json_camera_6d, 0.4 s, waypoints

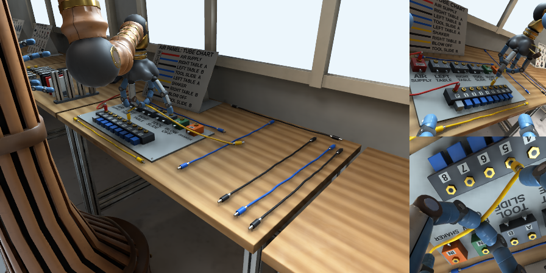R -232 -117 1101, 1 90 44, 41 -41 82, 0, tips 0 -9 165, 80 0 179, 0 9 165, -115 0 177. L -663 -279 1168, 98 -10 16, 4 -71 -70, 195, tips 0 110 179, 110 0 179, 0 -109 179, -109 0 179. Camera 505, 0 -90 -44
{"right": {"position": [-0.232, -0.117, 1.101], "rotation": [-0.910, -0.178, 0.374, 0.414, -0.405, 0.815], "gripper": 0.000, "thumb": [0.000, -0.009, 0.165], "index": [0.080, 0.000, 0.179], "middle": [0.000, 0.009, 0.165], "ring": [-0.115, 0.000, 0.177]}, "left": {"position": [-0.663, -0.279, 1.168], "rotation": [-0.189, -0.698, 0.691, 0.044, -0.709, -0.704], "gripper": 0.195, "thumb": [0.000, 0.110, 0.179], "index": [0.110, 0.000, 0.179], "middle": [0.000, -0.109, 0.179], "ring": [-0.109, 0.000, 0.179]}}

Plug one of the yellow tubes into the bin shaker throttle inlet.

{"right": {"position": [-0.231, -0.114, 1.102], "rotation": [-0.910, -0.178, 0.374, 0.414, -0.405, 0.815], "gripper": 0.000, "thumb": [0.000, 0.000, 0.157], "index": [0.080, 0.000, 0.179], "middle": [0.000, -0.004, 0.155], "ring": [-0.115, 0.000, 0.177]}, "left": {"position": [-0.663, -0.279, 1.168], "rotation": [-0.189, -0.697, 0.691, 0.044, -0.709, -0.703], "gripper": 0.195, "thumb": [0.000, 0.110, 0.179], "index": [0.110, 0.000, 0.179], "middle": [0.000, -0.110, 0.179], "ring": [-0.110, 0.000, 0.179]}}
